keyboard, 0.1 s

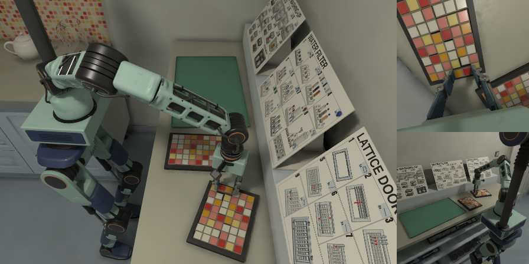R 99 793 496, 0 100 0, -94 0 33, 49. Base. Camera 835, 1 73 69, 100 -1 0

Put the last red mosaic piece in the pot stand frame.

> f1 x6
